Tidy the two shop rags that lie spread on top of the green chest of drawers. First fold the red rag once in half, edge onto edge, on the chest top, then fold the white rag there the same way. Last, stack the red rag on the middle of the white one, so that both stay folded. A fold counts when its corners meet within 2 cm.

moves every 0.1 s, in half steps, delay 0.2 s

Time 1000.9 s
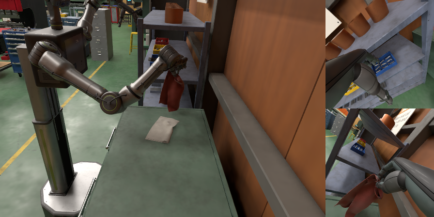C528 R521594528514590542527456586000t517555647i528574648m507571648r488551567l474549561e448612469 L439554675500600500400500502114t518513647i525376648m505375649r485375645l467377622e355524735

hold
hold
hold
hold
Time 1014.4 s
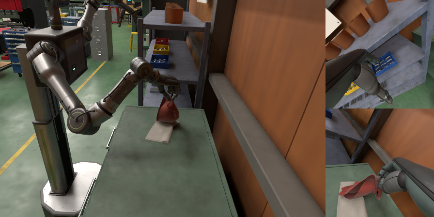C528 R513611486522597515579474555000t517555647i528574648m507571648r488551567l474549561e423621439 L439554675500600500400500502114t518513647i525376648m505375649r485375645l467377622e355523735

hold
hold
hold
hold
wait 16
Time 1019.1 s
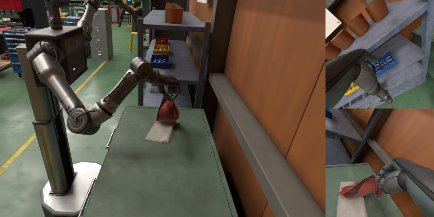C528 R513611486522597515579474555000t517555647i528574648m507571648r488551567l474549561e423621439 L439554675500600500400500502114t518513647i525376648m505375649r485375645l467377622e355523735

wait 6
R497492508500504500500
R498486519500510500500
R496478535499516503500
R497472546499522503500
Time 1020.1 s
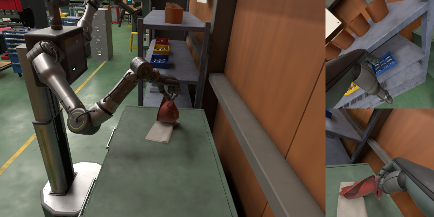C528 R513611487522597515580474554000t517555647i528574648m507571648r488551567l474549561e423621439 L439554674500600500400500502114t518513647i525376648m505375649r485375645l467377622e355523735

R498468552499524503500
R497464554499526503500
R496464553499526503500
R495464551499524503500
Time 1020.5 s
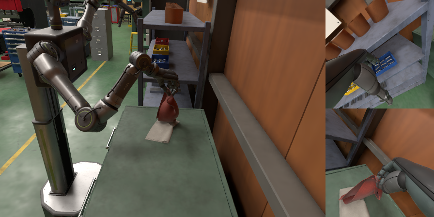C528 R513607494522597512586475544000t517555647i528574648m507571648r488551567l474549561e428622445 L439554675500600500400500502114t518513647i525376648m505375649r485375645l467377622e354523735

R495466551497524504500
R496466553497524504500
R495470555497522504500
R496474557499520503500
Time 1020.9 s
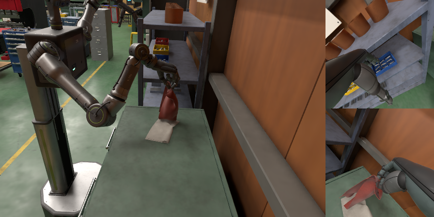C528 R513601503522597508592477531000t517555647i528574648m507571648r488551567l474549561e436622457 L439554675500600500400500502114t518513647i525376648m505375649r485375645l467377622e354523735

R498480556498518501500
R498484552498516501500
R497488541498514501500
R498492528499510503500
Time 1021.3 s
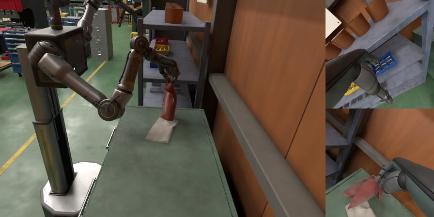C528 R513597512521598505595478520000t517555647i528574648m507571648r488551567l474549561e444622471 L439554675500600500400500502114t518513647i525376648m505375649r485375645l467377622e354523735

hold
hold
hold
hold
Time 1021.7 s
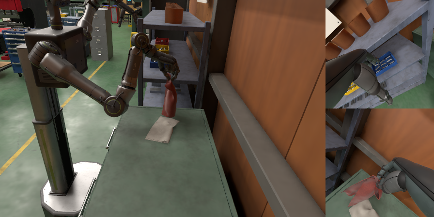C528 R513596517520598503597479515000t517555647i528574648m507571648r488551567l474549561e448623482 L439554675500600500400500502114t518513647i525376648m505375649r485375645l467377622e354523735

hold
hold
hold
R498498496
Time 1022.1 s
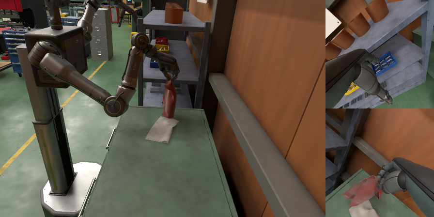C528 R513596517520598503597480515000t517555647i528574648m507571648r488551567l474549561e448622482 L439554675500600500400500502114t518513647i525376648m505375649r485375645l467377622e354523735

hold
hold
hold
hold
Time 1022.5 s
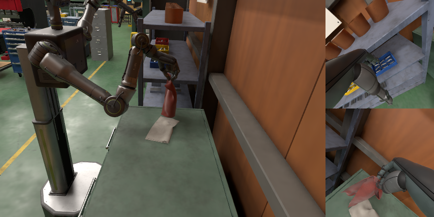C528 R513596517520598503597480515000t517555647i528574648m507571648r488551567l474549561e448622482 L439554675500600500400500502114t518513647i525376648m505375649r485375645l467377622e354523735

hold
hold
hold
hold
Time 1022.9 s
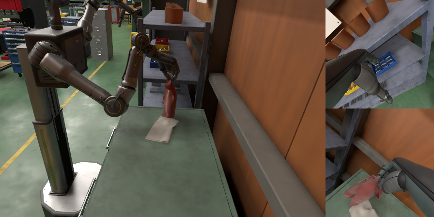C528 R513596517520598503597480515000t517555647i528574648m507571648r488551567l474549561e448622482 L439554675500600500400500502114t518513647i525376648m505375649r485375645l467377622e354523735

hold
hold
hold
hold
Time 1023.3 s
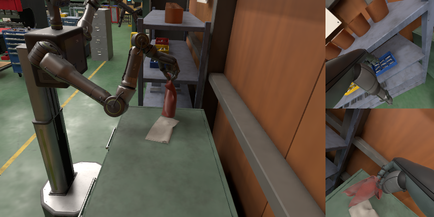C528 R513596517520598503597480515000t517555647i528574648m507571648r488551567l474549561e448622482 L439554675500600500400500502114t518513647i525376648m505375649r485375645l467377622e354523735

hold
hold
hold
hold
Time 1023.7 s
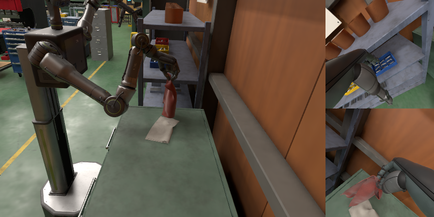C528 R513596517520598503597480515000t517555647i528574648m507571648r488551567l474549561e448622482 L439554675500600500400500502114t518513647i525376648m505375649r485375645l467377622e354523735

hold
hold
hold
hold
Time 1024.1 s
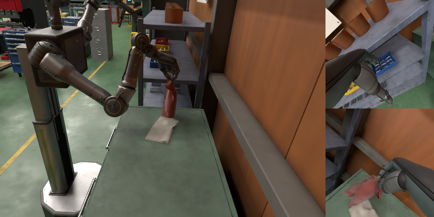C528 R513596517520598503597480515000t517555647i528574648m507571648r488551567l474549561e448622482 L439554675500600500400500502114t518513647i525376648m505375649r485375645l467377622e354523735

hold
hold
hold
hold
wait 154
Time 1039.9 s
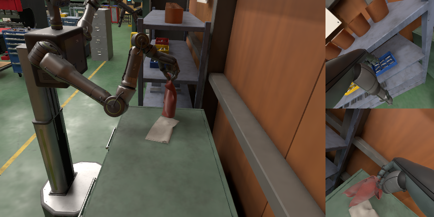C528 R513596517520598503597480515000t517555647i528574648m507571648r488551567l474549561e448622482 L439554675500600500400500502114t518513647i525376648m505375649r485375645l467377622e354523735

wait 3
R496506495501498497500
R494512492501498493500
R492518484501496493500
R493516477
